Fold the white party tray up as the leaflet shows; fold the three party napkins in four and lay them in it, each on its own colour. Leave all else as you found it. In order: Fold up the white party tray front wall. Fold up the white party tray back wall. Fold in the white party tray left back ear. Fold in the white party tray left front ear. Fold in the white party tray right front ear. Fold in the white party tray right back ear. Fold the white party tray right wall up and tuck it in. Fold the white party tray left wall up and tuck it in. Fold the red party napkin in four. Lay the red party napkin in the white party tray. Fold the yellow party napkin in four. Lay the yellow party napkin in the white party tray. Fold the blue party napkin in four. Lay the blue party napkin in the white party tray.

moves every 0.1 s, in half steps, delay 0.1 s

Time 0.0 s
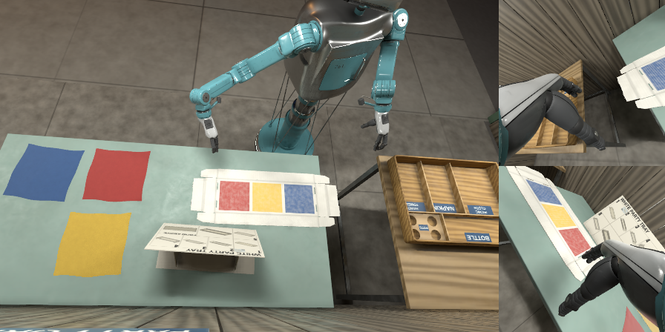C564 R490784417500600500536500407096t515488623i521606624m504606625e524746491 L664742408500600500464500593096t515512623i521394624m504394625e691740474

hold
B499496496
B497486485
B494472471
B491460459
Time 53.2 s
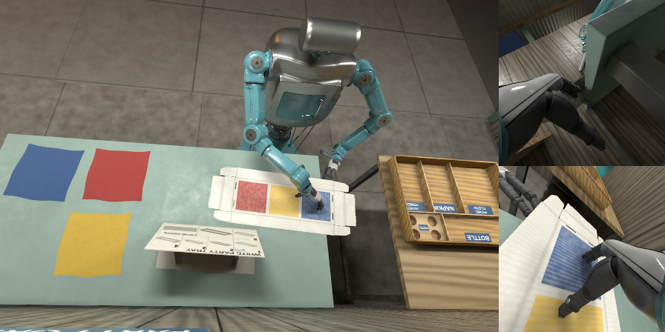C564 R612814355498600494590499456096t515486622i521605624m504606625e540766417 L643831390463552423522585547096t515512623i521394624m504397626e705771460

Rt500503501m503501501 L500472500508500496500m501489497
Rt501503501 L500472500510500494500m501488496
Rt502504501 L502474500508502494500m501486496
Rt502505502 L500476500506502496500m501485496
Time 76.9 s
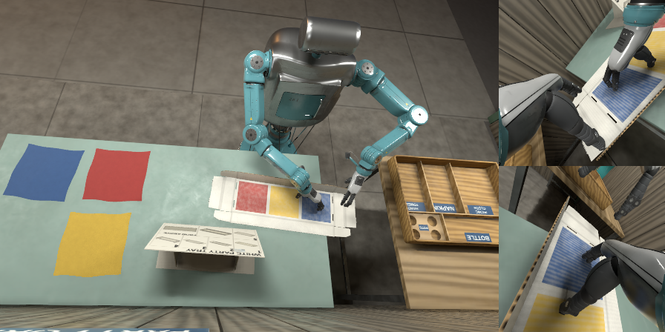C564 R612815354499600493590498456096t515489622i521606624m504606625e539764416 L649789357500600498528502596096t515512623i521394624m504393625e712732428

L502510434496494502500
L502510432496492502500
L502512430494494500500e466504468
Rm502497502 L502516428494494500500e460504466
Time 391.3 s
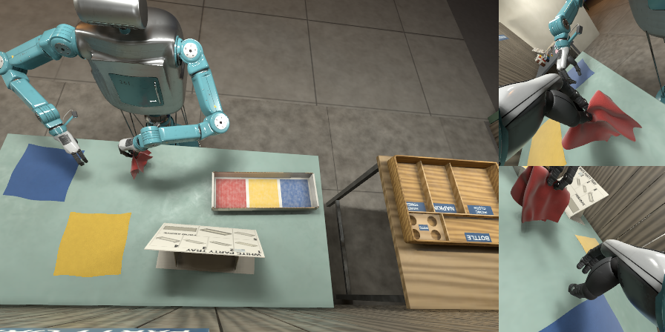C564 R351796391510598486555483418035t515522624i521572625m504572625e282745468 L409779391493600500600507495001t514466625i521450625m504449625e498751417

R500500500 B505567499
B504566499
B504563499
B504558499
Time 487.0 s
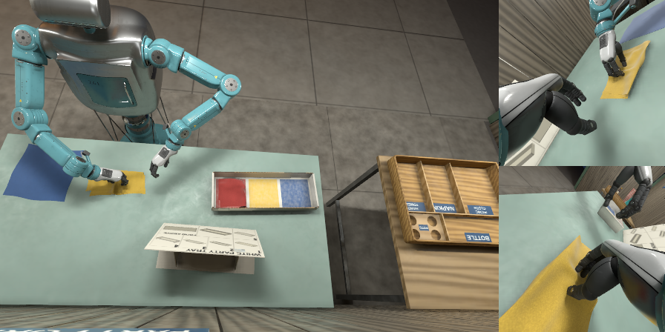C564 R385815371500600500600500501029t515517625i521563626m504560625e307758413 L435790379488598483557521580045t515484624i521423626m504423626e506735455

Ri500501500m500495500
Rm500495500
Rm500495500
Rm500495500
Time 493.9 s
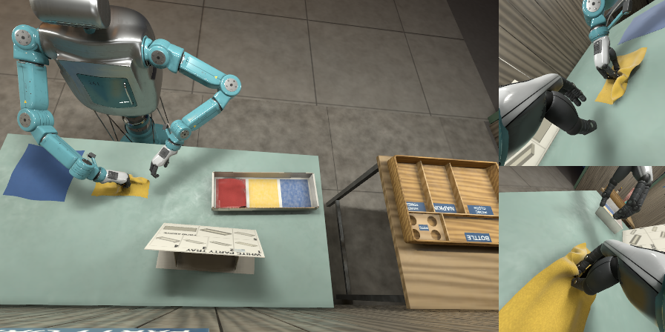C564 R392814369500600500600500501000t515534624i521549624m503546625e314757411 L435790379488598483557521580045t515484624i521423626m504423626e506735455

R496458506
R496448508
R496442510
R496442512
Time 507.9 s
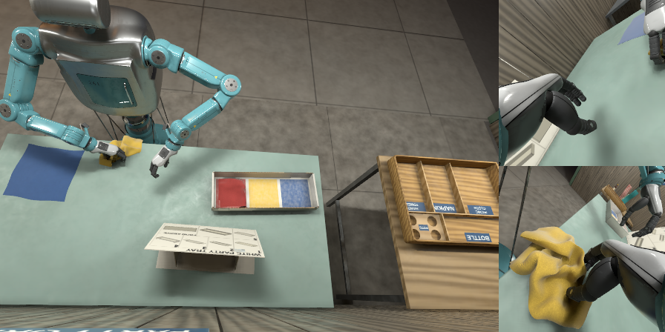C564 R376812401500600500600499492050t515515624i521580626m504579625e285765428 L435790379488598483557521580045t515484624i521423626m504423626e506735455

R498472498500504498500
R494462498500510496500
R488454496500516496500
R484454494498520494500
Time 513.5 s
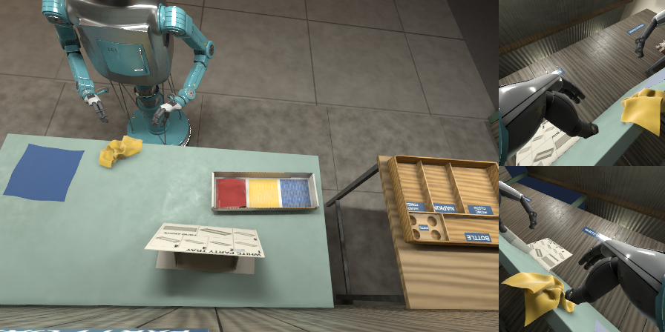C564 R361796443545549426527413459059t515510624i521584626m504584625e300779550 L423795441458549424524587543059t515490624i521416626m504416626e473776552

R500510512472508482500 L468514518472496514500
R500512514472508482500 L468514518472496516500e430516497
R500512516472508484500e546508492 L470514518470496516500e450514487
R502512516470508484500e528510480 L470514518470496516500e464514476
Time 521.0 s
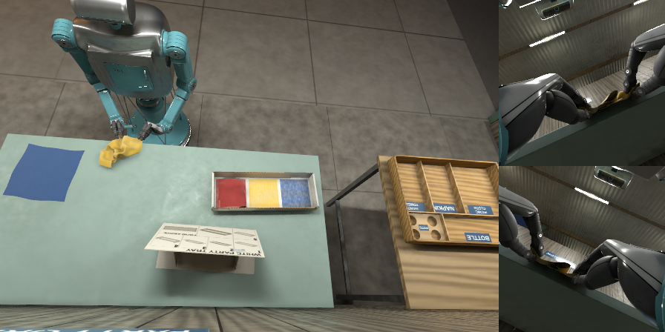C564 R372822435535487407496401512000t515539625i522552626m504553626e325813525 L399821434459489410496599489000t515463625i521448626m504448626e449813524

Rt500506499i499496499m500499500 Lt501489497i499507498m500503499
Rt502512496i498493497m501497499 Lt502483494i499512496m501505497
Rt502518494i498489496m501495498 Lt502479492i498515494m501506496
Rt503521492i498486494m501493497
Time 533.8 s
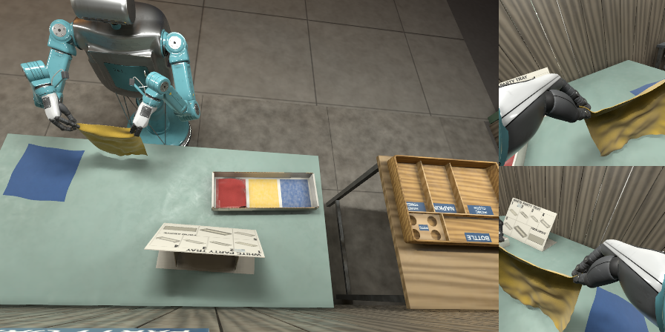C564 R357748403547587487500485401000t514542625i523549625m504551626e307775451 L413749401453588488501514599000t513460625i521448626m504451625e461776450

hold
hold
hold
hold
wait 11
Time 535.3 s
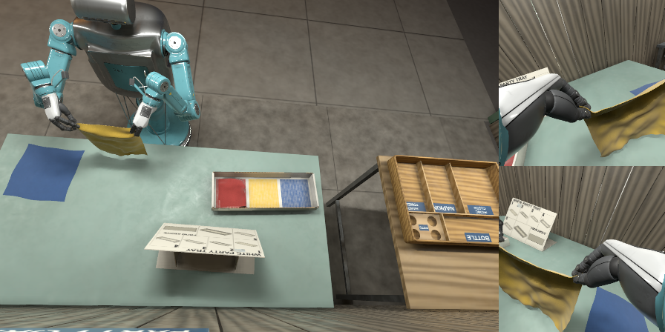C564 R357748403547587487500485401000t514542625i523549625m504551626e307775451 L413749401453588488501514599000t513460625i521448626m504451625e461776450

hold
hold
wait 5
R500500518498500500500e484500504 L500500516498500500500e516500506
R500502534496500500500e468500510 L500502534494500500500e532502512
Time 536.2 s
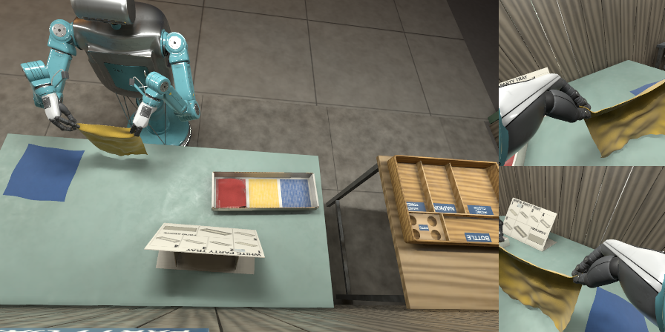C564 R357748403547587487499485401000t514542625i523549625m504551626e307775451 L413749402453588488501514599000t513460625i521448626m504451625e461776450

R500506546492500500500e458506516 L500506548492500500500e542508518
R500512548490500500500e456510522 L501512550490502500500e544512524
R500520534490500500500e460514524 L500518536490502500500e540516526
R500524518492500500500e466516526 L500524520492500500500e534516526
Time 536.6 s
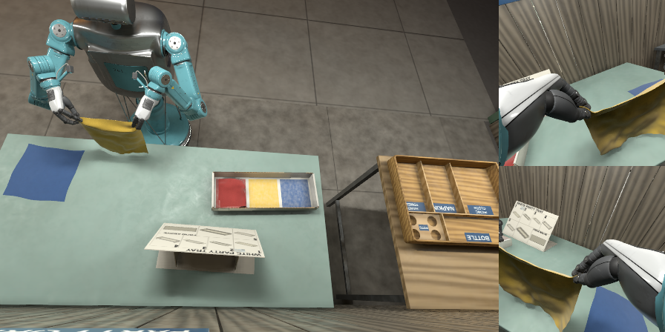C564 R357750412547586481499479402000t514542625i523549625m504551626e299776454 L413750411453587482501521598000t513460625i521448626m504451625e469777453

R500530498e470512522 L500530498498500500500e530512524
R502534482502498500500e480512518 L500534482502500500500e520512520
R502532466506500500500e494508510 L500532466506500500500
R502524458508500500500 L498524458506500500500
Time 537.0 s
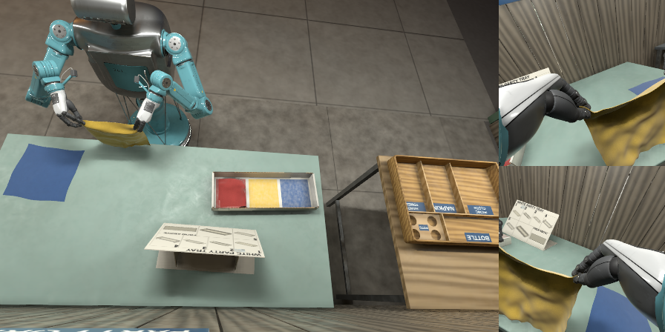C564 R358756411547586480500478403000t514542625i523549625m504551626e293778459 L413757410453586481501522598000t513460625i521448626m504451625e475780458

R500518454506500500500 L500518454506500500500
R500516452506500500500 L500518452506500500500
R502516456 L500520454
R502518460 L500522458
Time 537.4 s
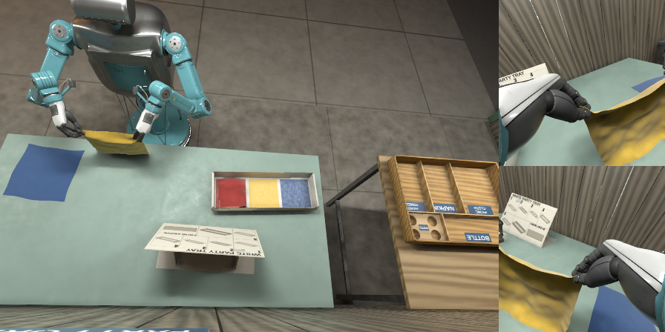C564 R358760401547587484500483402000t514542625i523549625m504551626e294779458 L413761400454587486501517599000t513460625i521448626m504451625e473780458

R500524462 L502524462
R498526462 L502526462
R498528462 L502526462
R500528462 L502528462
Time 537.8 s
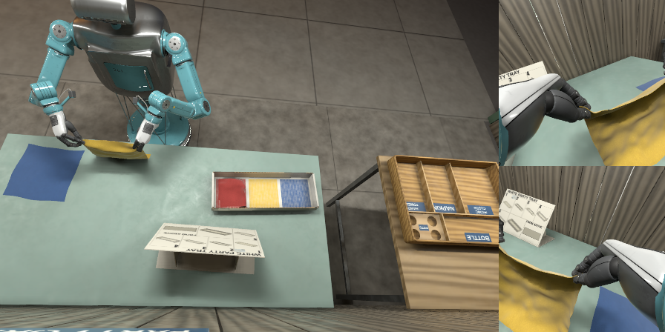C564 R358765393547587484500483402000t514542625i523549625m504551626e295779458 L413766392454587486501517599000t513460625i521448626m504451625e472781458

R500528464498500500500 L502528462
R500530464496500500500 L500528464496500500500
R500532466494500500500 L500530466494500500500
R500530466494500498500 L500532468494500500500
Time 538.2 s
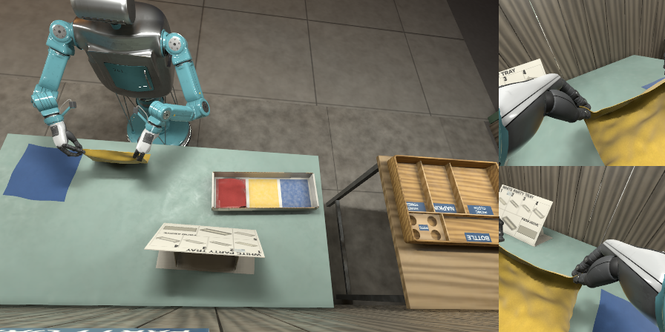C564 R357771385547587483500481402000t514542625i523549625m504551626e297781459 L413772384454587484501518598000t513460625i521448626m504451625e471782458

R500530466494500498500 L500532468494500502500
R498532466494502500500 L500534468494500500500
R498534468494502500500 L502536468494498500500
R498534468492500500500 L500534470492498500500
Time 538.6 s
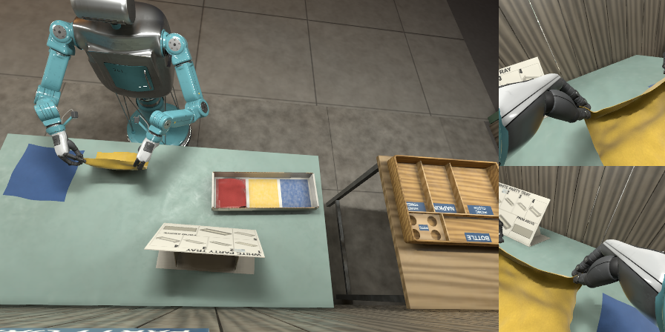C564 R357778378547586480499477403000t514542625i523549625m504551626e298783460 L413779377453587481501522598000t513460625i521448626m504451625e470784459

R500536468492500500500 L500534470492500500500
R500538470490500500500 L500534470490500500500
R498538470488500500500 L500534470488500500500
R498536472488500500500 L500532472488500500500
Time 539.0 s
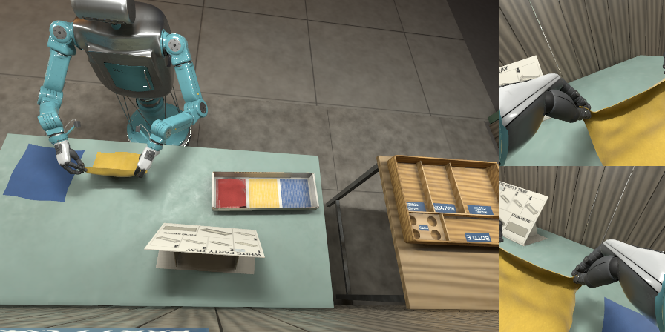C564 R357786371547585475500471404000t514542625i523549625m504551626e299786461 L413786370453585476501528596000t513460625i521448626m504451625e468787461

R500528478492500500500 L500528476492500500500
R500520484494502500500 L500522484494500500500
L500512492
hold
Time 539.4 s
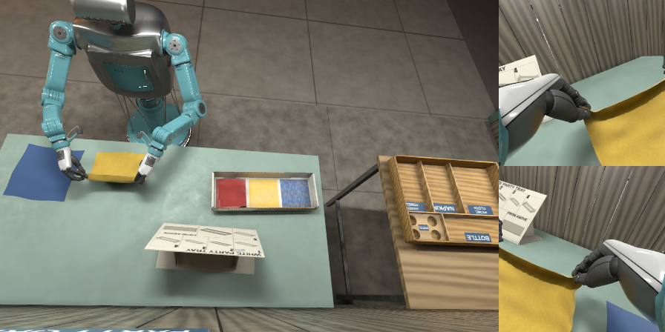C564 R357791367547583470499466406000t514542625i523548625m504551626e301788463 L413791366453584471501533594000t513460625i521448626m504451625e467789462

R500500500
hold
R500500500
hold
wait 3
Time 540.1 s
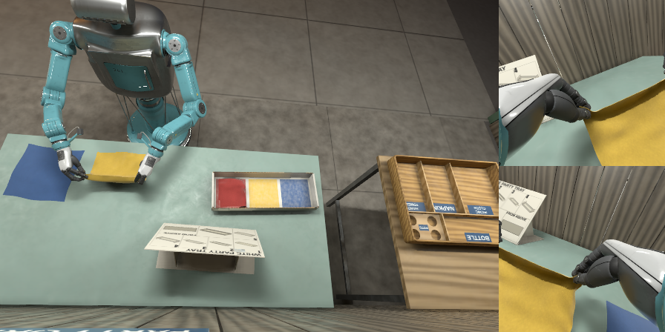C564 R357791366547583469499466406000t514542625i523548625m504551626e301788463 L413791366453584471501534594000t513460625i521448626m504451625e467789462

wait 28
R498500508498500500500 L498500508
R496500520 L496500520498500502500
R494502532498498498500 L494502532496500502500
R492502540496498498500 L492504540496500502500
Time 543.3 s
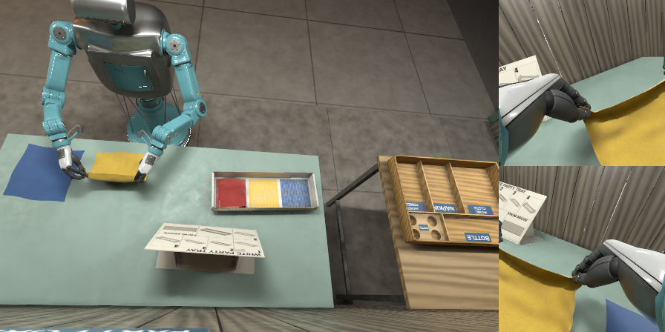C564 R356791369547583468499465406000t514542625i523548625m504551626e300789464 L412791368453583470501535594000t513460625i521448626m504451625e467790463

R494506542496500498500 L492506544496500502500
R496506544496500498500 L496506544496500502500
R498508544496498498500 L498508542496502502500
R500510544494498498500 L498510542494502502500
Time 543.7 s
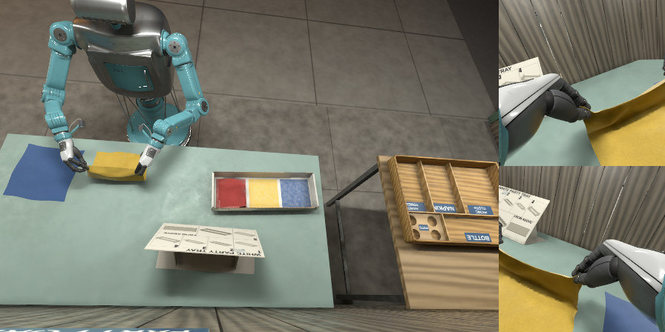C564 R355792378548581466499462408000t514542625i523548625m504551626e296793471 L411792377452581467500538593000t513460625i521448626m504451625e469795470

R500514544494498496500 L500512544494502502500
R502514542494498496500 L500512544494502504500
R502516542494498498500 L500516542494502504500
R502520542492498498500 L500520540492502504500
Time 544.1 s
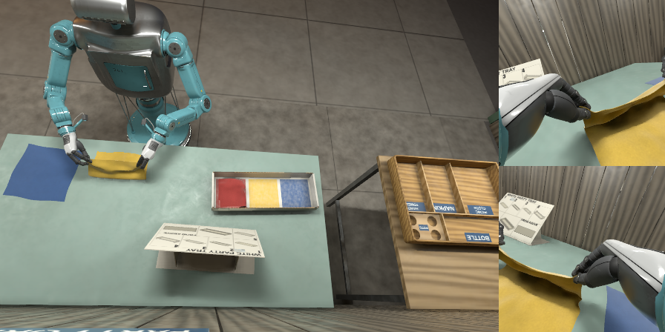C564 R356794387550578463500457409000t514542625i523548625m504551626e293798480 L411795386449579464501542591000t513460625i521448626m504451625e472799479

R498524540492498496500 L502522538492502502500
R498524538492498496500e485514550 L500524538492502502500
R500528536492498496500e488514548 L498528538492502504500
R500530534492498496500e493514550 L498530536492502504500
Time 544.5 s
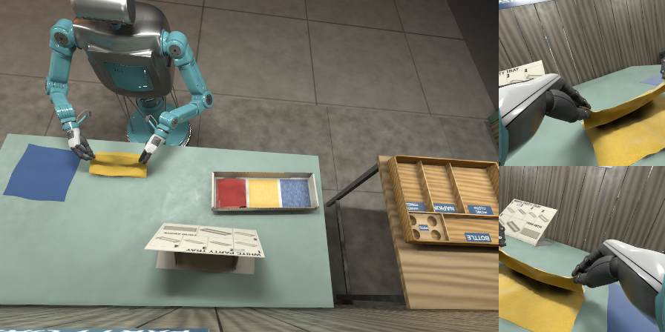C564 R356799395553575459500452412000t514542625i523548625m504551626e291802490 L411799394447575460501547588000t513460625i521448626m504451625e474803489

R500532534492498496500e497514552 L500532534492502504500
R498532532490498498500e497510552 L502532534490502504500
R498538530490498496500e497508550 L502534532490502504500
R498538526490498496500 L502534528492502502500
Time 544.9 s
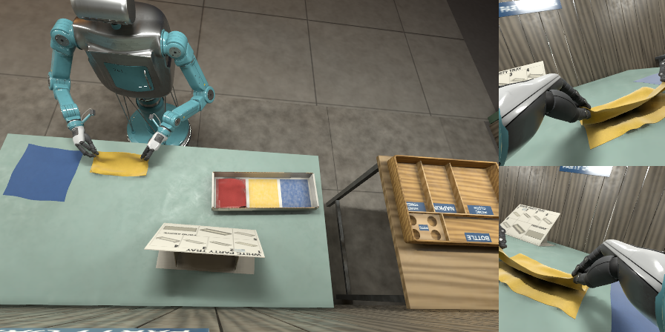C564 R356806402555570455500446416000t514542625i523548625m504551626e290804501 L411806401445571456501553585000t513460625i521448626m504451625e475806500

R500532520494498496500 L500532520494502502500
R500522514496498498500 L500524514494502502500
R500512508 L500512508
hold
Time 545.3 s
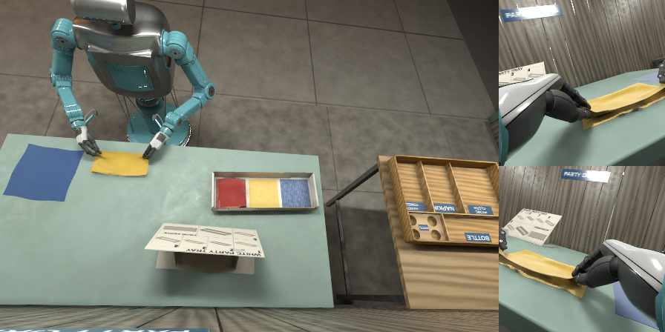C564 R356811406557567453500443418000t514542625i523548625m504551626e290805508 L411811405443568454501557582000t513460625i521448626m504451625e476807508

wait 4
R500500498
hold
hold
hold
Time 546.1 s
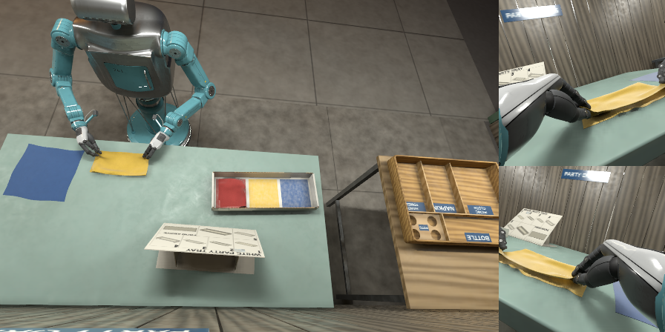C564 R356812406557567453500443418000t514542625i523548625m504551626e289805509 L411811405443568454501557582000t513460625i521448626m504451625e476807508

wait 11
Rt503512495i497494497m501497497 Lt503486494i499509496m500501498
Rt502498498i499506500m500507499 Lt502500498i500496500m500491500
Rt502487500i499516501m500514500 Lt502511499i500487499m500485500
Rt502484500i499520501m500515500 Lt502514500i500482501m501484501
Rt502485501i499516500 Li500486500
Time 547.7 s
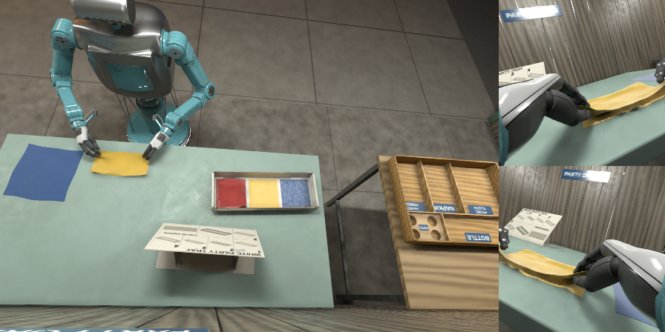C564 R356812406557567453500443418008t515536624i522557625m504560625e290805509 L411811405443568454501557582009t515465624i521442625m504440625e476807508

Rt500493500i499507500 Li500494499m500495500
Rt500498500i500501500 Lt500502500i500500499
hold
R496500506 L504500504
R490500514 L510500512
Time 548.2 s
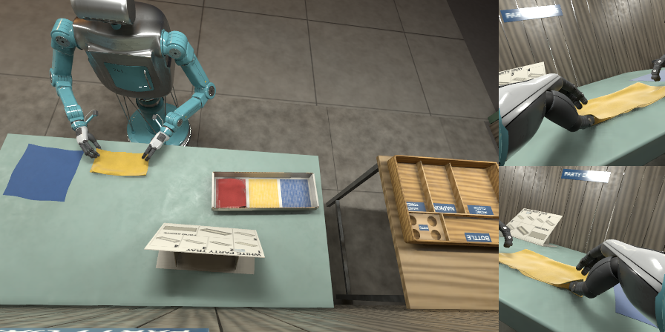C564 R356812406557567453500443418027t515526624i521568626m504568625e290805509 L411811405443568454501557582026t515474624i521432625m504432625e476807508

R482498522 L518496522
R478496528 L524492528
R474490530500502500500 L526490530502500500500
R474486530502502502500 L526488530502498498500
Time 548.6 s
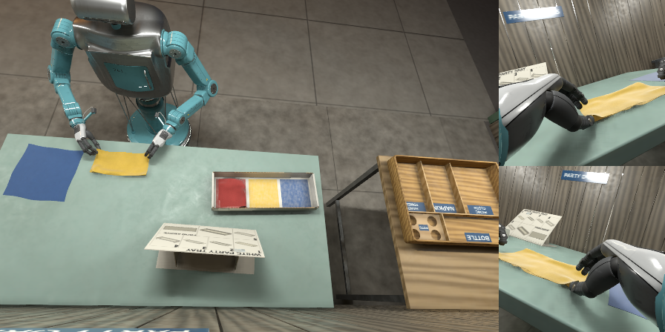C564 R352811410557567453500443418027t515526624i521568626m504568625e286804513 L415811409443568454501557582027t515474624i521432625m504432625e480805512

R474482526504502504500 L528484528504498496500
R474480524504502504500 L528480526504498496500
R472478520504502504500 L526478522504498496500
R472476516506502504500 L524476518506496496500
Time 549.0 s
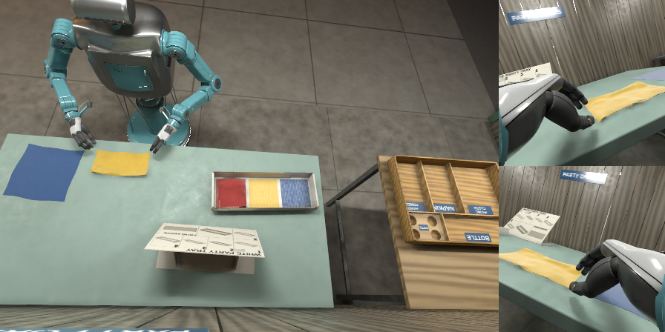C564 R347808416555569453500444417027t515526624i521568626m504568625e281801519 L421807415445570455501555584027t515474624i521432625m504432625e485802518

R472476512508504506500 L526476512508496494500
R472472510508504506500 L528472510508496494500
R472470508508504506500 L526468508508496494500e534476490
R474468506508504506500 L524468506506496494500e532476486
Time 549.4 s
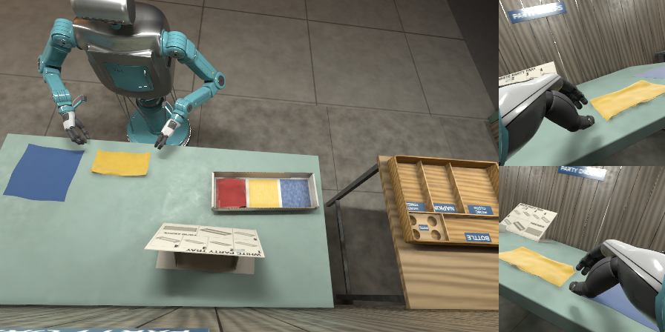C564 R341802419551573455500448414027t515526624i521568626m504568625e276796520 L426802418449574457501551586027t515474624i521432625m504432625e490798519

R478470504506504506500 L520472502506498494500e524480486
R484474502504502506500 L516478500506498496500e516486486
R490484500 L510486500
hold
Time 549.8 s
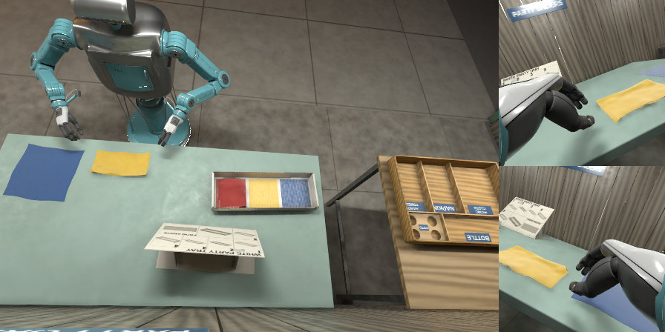C564 R336796420547578458500452412027t515526624i521568626m504568625e271792518 L431796419453578459501547588027t515474624i521432625m504432625e495794516

R500500500
hold
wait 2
R502500496500494504500t500499500i500501500m500502500
R506500492500488508500t500493500i500507500m500507500
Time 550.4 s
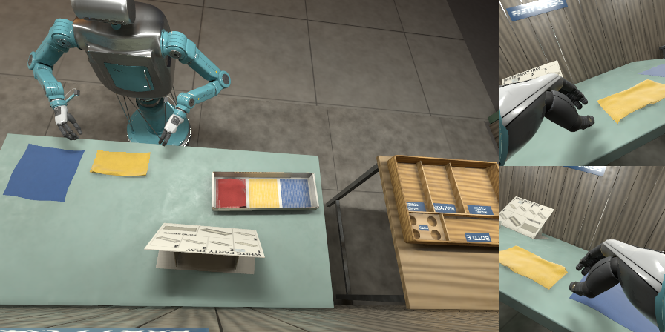C564 R335796420547578458500453412027t515526624i521568626m504568625e270791517 L431796419453578459501546589027t515474624i521432625m504432625e496794516

R510500486500480512500t500487500i500513500m500512500
R516500484500476514500t500483500i500516500m500516500
R518498484500472518500t500484500i500515500m500515500
R518498484500472518500
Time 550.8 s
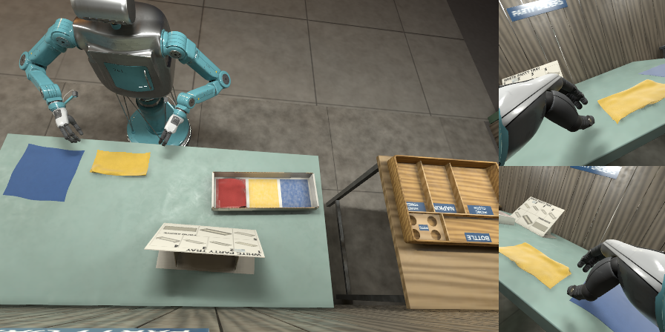C564 R337796418545582464515453413050t515515624i521579626m504579625e265785510 L431796419453578459501546589027t515474624i521432625m504432625e496794516

R518498482500472518500
R520500482500472516500
R522500482500472518500
R526498482500472518500
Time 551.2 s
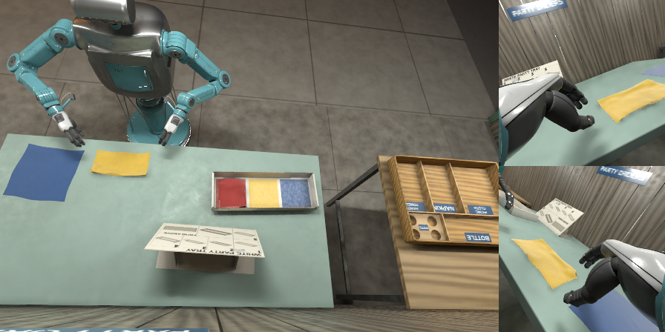C564 R341796415540587473538457418069t515504624i521589626m504589625e262778498 L431796419453578459501546589027t515474624i521432625m504432625e496794516

R528498480500470518500
R530500480500470516500
R530500482500472516500
R530500484500472518500
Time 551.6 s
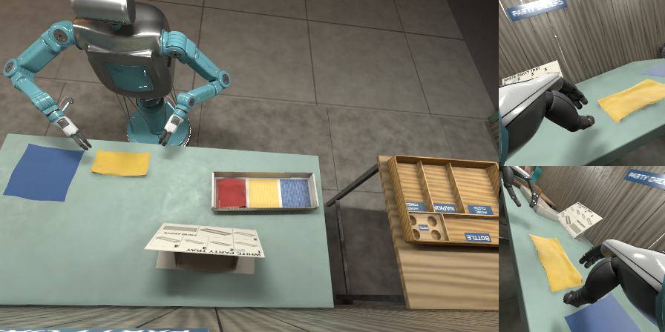C564 R347796411534592481560463429070t515504624i521589626m504589625e265775486 L431796419453578459501546589027t515474624i521432625m504432625e496794516

R530500482500472518500
R532502482500472518500
R532502482500472518500
R532502480500472518500
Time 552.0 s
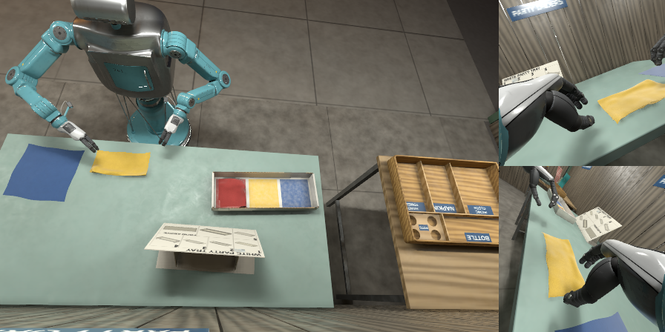C564 R353797407525596487577472443070t515504624i521589626m504589625e271775474 L431796419453578459501546589027t515474624i521432625m504432625e496794516

R536504478500472516500
R540506478502470514500
R548510478504470512500
R552516475504470512500
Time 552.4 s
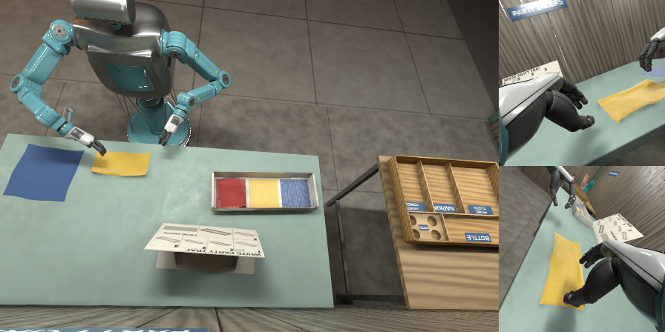C564 R360798403515598492590483461070t515504624i521589626m504589625e281773463 L431796419453578459501546589027t515474624i521432625m504432625e496794516

R554522475502470512500
R550526478502470514500
R544530482502470514500
R534534486502470512500
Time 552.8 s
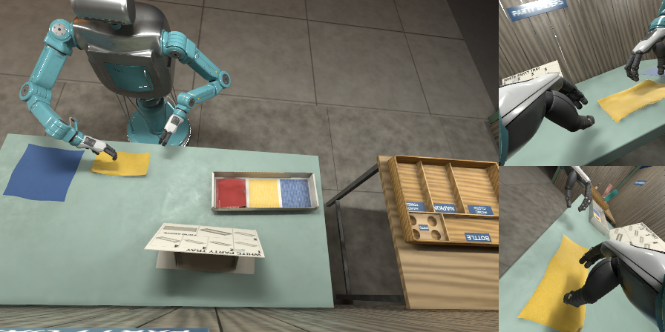C564 R370802398508600497598492482070t515504624i521589626m504589625e296771453 L431796419453578459501546589027t515474624i521432625m504432625e496794516

R522540494502478508500
R512544498500486506500
R506544500500494504500
R502536498
